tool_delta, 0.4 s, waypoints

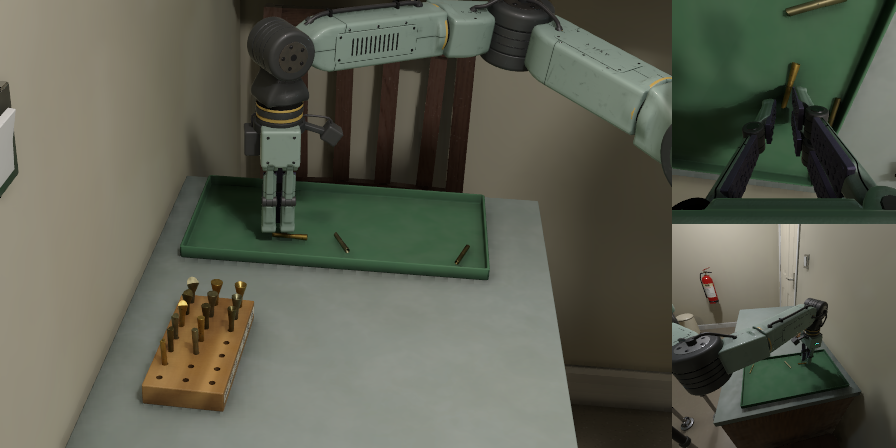R -53 752 1372, 0 100 0, 11 0 -99, 16. Base. Camera 790, 2 49 87, 100 -4 0

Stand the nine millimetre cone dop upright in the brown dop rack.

R529510502500498529500 B500500500
